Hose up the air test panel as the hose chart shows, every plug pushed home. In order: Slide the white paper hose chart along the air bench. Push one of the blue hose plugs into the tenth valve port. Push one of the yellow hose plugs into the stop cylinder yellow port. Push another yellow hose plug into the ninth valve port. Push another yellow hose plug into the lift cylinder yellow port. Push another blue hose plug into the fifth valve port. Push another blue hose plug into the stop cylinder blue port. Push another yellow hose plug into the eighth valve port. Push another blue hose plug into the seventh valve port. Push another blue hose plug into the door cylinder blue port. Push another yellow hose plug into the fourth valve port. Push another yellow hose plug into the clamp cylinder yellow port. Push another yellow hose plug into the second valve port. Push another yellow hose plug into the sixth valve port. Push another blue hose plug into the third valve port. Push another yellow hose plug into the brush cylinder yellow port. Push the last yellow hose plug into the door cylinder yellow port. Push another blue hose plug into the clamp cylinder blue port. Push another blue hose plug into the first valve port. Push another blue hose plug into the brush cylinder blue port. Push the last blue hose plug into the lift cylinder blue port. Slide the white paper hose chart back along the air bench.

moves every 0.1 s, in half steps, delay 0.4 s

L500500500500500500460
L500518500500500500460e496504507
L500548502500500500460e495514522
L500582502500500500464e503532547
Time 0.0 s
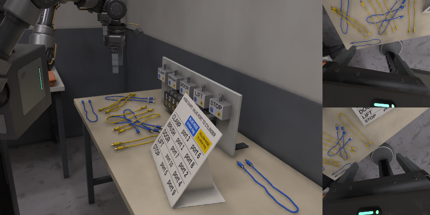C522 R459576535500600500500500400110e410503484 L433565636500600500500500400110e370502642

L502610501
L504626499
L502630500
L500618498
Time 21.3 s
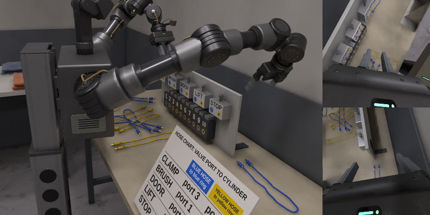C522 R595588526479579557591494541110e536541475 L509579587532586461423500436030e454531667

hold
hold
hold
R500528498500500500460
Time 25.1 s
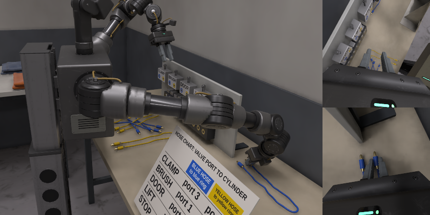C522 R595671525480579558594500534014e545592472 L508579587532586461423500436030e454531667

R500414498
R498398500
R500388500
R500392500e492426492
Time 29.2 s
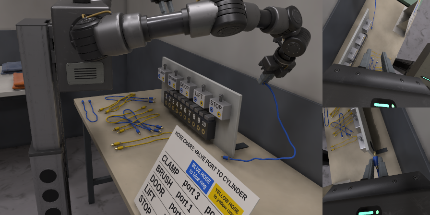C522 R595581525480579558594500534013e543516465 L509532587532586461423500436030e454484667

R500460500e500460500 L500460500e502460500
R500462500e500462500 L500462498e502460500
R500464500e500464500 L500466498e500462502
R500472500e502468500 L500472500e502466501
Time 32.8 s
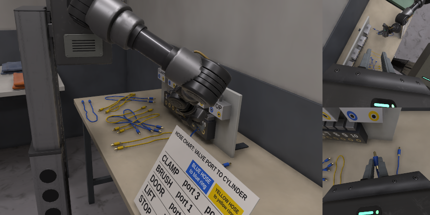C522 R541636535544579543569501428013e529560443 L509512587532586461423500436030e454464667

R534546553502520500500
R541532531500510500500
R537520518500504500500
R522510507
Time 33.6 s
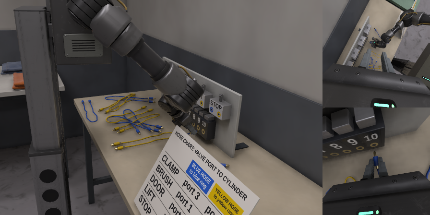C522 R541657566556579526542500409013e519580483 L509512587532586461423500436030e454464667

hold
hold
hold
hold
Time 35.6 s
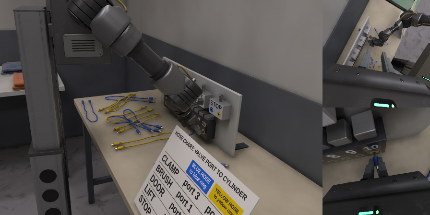C522 R546658568552582525543500409013e519580485 L508512587532586461423500436030e454464667

R518498506
R522498507
R523500509e509488510
R520500507
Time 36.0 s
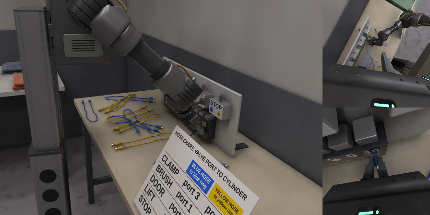C522 R548658569551582524543500410013e519580486 L508512587532586461423500436030e454464667

R522500507
hold
hold
R511498501
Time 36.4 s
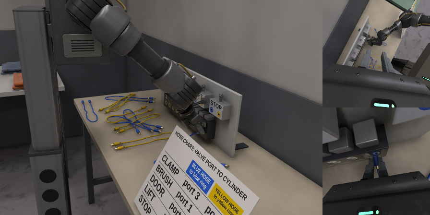C522 R549658569551583524543500410013e519579487 L508512586532586461423500436030e454464667

R503498497
R501498498
R501498498
hold
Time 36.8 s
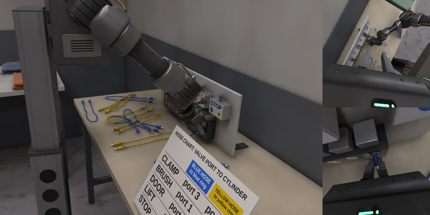C522 R549658569551583524543500410013e519579488 L508511586532586461423500436030e454464667

hold
R500500500500500500500
hold
hold
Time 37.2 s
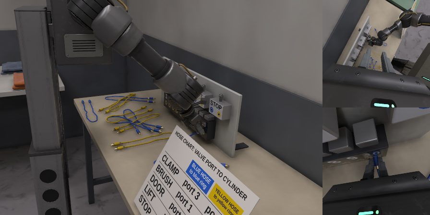C522 R549658569551582525543500410013e519579487 L509512587532586461423500436030e454464667

hold
R500500498500500500517
hold
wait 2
R498498500
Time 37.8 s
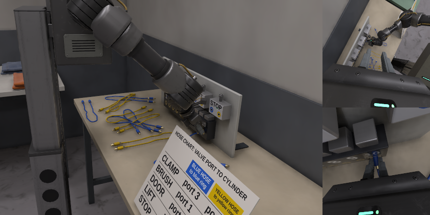C522 R549658569551582525543500410013e519579487 L509512587532586461423500436030e454464667

R485484491
R469464481500500498500
R449446461500498498500
R435432444501494498500
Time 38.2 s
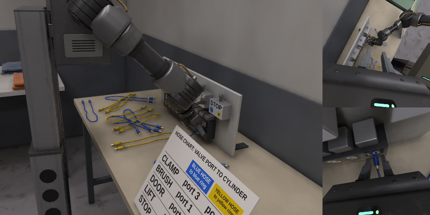C522 R549658569551582525543500410030e519579487 L509512587532586461423500436030e454464667

R444424425501488498500e490514408
R468422413501486498500
R494428402501484496500
R513436394501484496500e489488387
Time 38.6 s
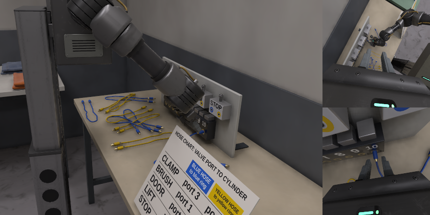C522 R543650565552582525543500410030e519581479 L509512587532586461423500436030e454464667

R524442395501486498500e504466390
R528444396501486498500e505448387
R530442396501486498500e499436381
R528442396501488498500e489428381
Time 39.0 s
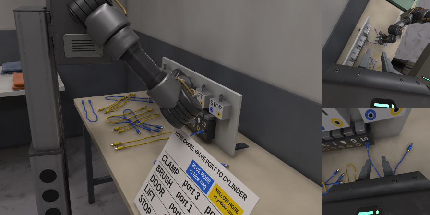C522 R535634546551580532552500415030e515584457 L508512587532586461423500436030e454464667

R528440396501488498500
R526440397501488498500
R524446407501490498500
R521456425502492500500
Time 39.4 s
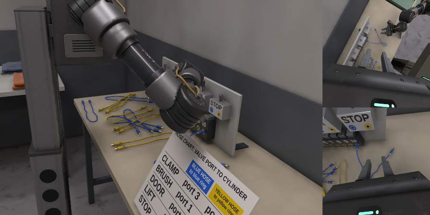C522 R540621524549578538561500421030e515573432 L509512587532586461423500436030e454464667

R518468446502494500500
R514478464502496500500
R507488480500496500500
hold
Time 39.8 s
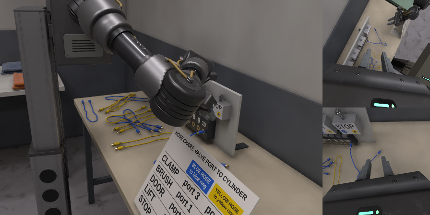C522 R546608501547577543568500426030e509556408 L509512587532586461423500436030e454464667

hold
hold
hold
L502504500500502500500
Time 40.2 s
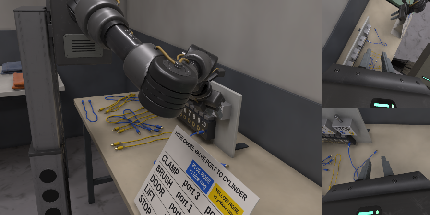C522 R549603492545577546571500429030e504548399 L508512587532586461423500436030e454464667

L508514498502504501500
R500500500 L516524496502508501500
L521536495502514501500
L528550495503518503500e544530493
L531562492505520505500e554540493
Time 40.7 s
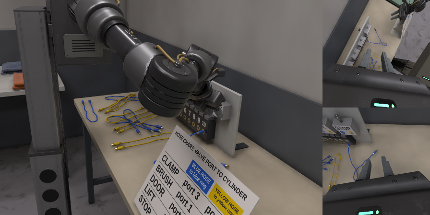C522 R549603492545577546571500429030e504548399 L509513587531587461422500437030e456464667

L533576492505524505500e559548489
L532590488505528505500e563556489
L527602485505532505500e565566486
L523616484505536505500e567578481
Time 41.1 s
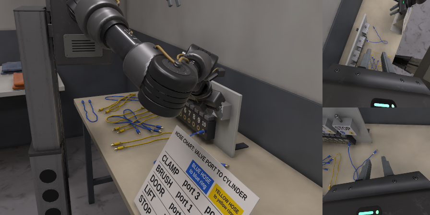C522 R549603492545577546571500429030e503548399 L514522585525588460416500446030e461468666

L516630482503538505500e563586480
L505642478503540505500e560598477
L492650475501542504500e554608470
L478654470499544504500e546618470
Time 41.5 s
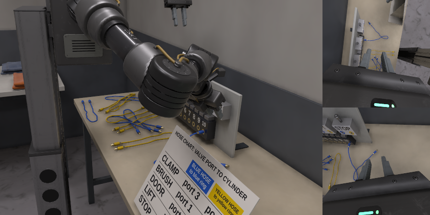C522 R549603492545577546571500429030e504548399 L521546582510591460405497470030e479485662

L463658466499548504500e542628463
L448658463497548505500e533626457
L435658461493548506500e518628456
L422648460491548506500e505626455
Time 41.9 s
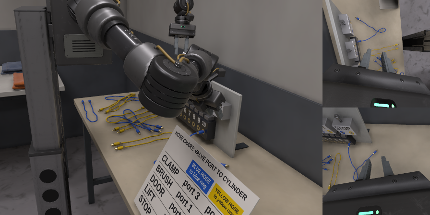C522 R549603492545577546571500429030e504548399 L521574578495591460400494498030e489502657

L409640459491548506500e496624451
L401626457489548505500e486618452
L397612458486544503500e478610452
L397600458486542503500e472598453
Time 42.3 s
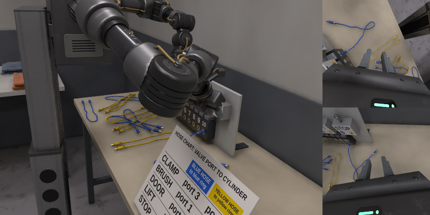C522 R549603492545577546571500429030e503548399 L509609569476589462407489534030e496530649

L397586459485538506500e468588454
L405570464485534506500e467578459
L412558468486530503500e469566465
L423546472488524503500e470552470
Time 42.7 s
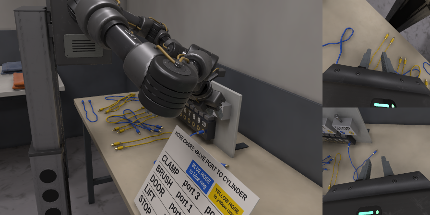C522 R549603492545577546571500429030e503548399 L484639559457584466428491568030e491561635

L437534477490520502500e473542474
L453524483492514502500e479530481
L468514489494510501500e487520489
L486506495
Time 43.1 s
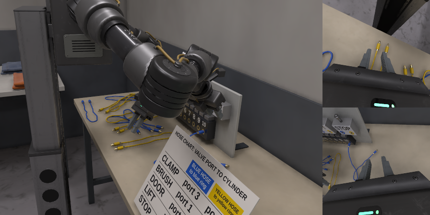C522 R549603492545577546571500429030e504548399 L466651552447579468444496583030e486573628

hold
L500500500
hold
hold
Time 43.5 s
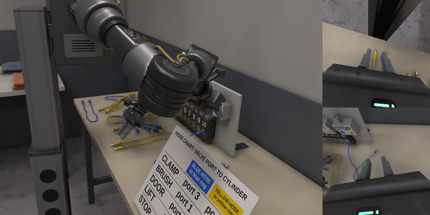C522 R549603492545577546571500429030e503548399 L457656549443576470453500588030e481580624

L501526506500498500500
L502554510500494500500
L501562506
L503556503
L500536500
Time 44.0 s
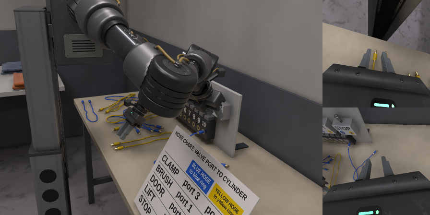C522 R549603492545577546571500429030e504548399 L457656548443576470453500588030e481581623

L500518498
L501508498
hold
L500500502
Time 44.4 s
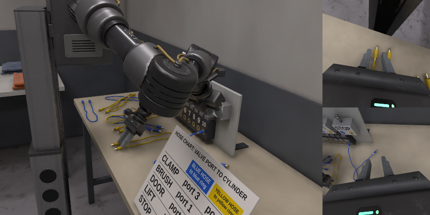C522 R549603492545577546571500429030e504548399 L458668550444576468450500587030e478585621

L500500502500500498470
hold
hold
hold
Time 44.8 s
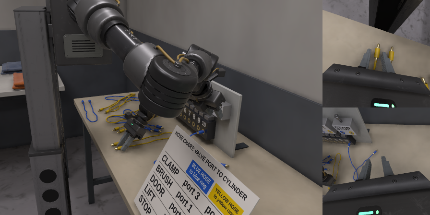C522 R549603492545577546571500429030e504548399 L458671549444576468450500587030e478585619

hold
hold
hold
hold
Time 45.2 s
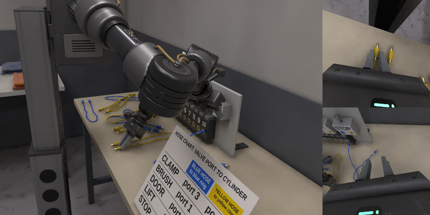C522 R549603492545577546571500429030e504548399 L458671550444577468450500587014e478585620

L508474498500492500500
L521446493500482500500
L549428480500462502500
L576426465500446502500
L594434448500440500500
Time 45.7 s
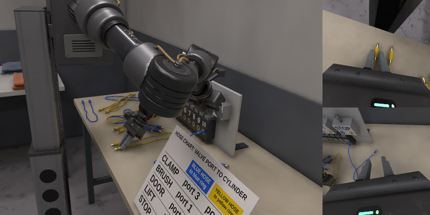C522 R549603492545577546571500429030e504548399 L458671550444577468450500587013e478585620

L599444434498438500500
L596452423498442500500
L592456415500446500500
L591462411500448498500
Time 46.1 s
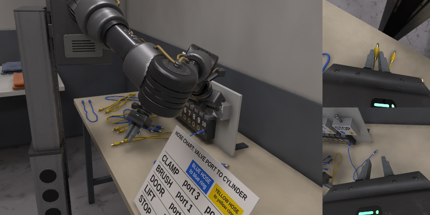C522 R549603492545577546571500429030e503548399 L468657545455577455429500571013e477582629

L591464411500448498500
L592462415500448498500
L591460420500446498500e518498438
L593460426500440500500
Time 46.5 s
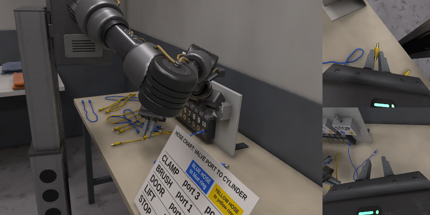C522 R549603492545577546571500429030e503548399 L489646529478577440406499534013e479582625

L595456433500436500500
L586458456501436498500
L575460479501434498500
L563458503500434498500
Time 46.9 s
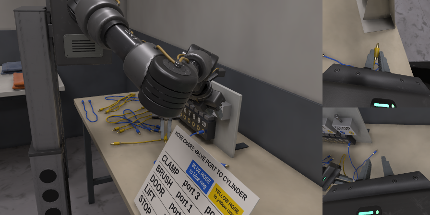C522 R549603492545577546571500429030e504548399 L509637511503577436400499495013e482583612

L551456524500434498500
L542458543502434500500e489510482
L535462557502434500500
L530466571502434500500
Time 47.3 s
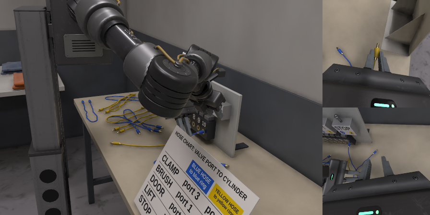C522 R549603492545577546571500429030e503548399 L530627501536577447417499444013e483584598

L524472581502434500500
L524482587502434500500
L524492589502432500500
L527504584502432500500
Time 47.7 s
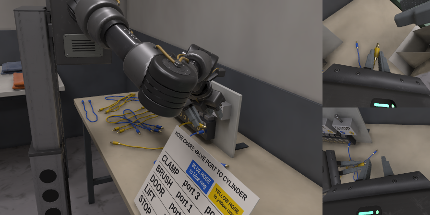C522 R549603492545577546571500429030e503548399 L538619509555577466449499414013e481586596

L533516576502436500500
L535530559502446500500
L533542543502456500500
L527540526502472500500
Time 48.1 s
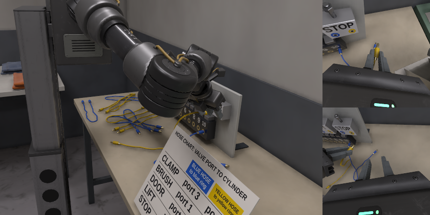C522 R549603492545577546571500429030e503548399 L544615527564577497497499400013e478588596

L520530514500488500500
L510518506498496500500
hold
L498500500500500500500
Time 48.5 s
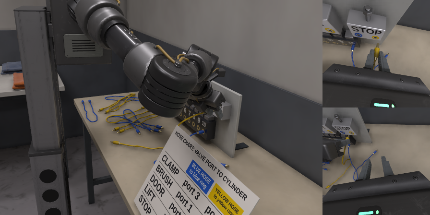C522 R549603492545577546571500429030e503548399 L551621540560577524538500407013e483584595

hold
hold
hold
L502500501
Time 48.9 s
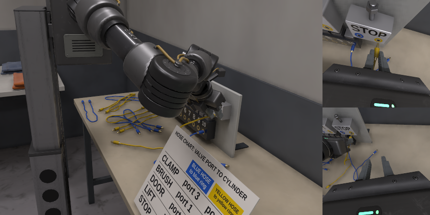C522 R549603492545577546571500429030e503548399 L554625542558577527543499410013e485583594

L505500503
L507500504
L507500504
L508500506
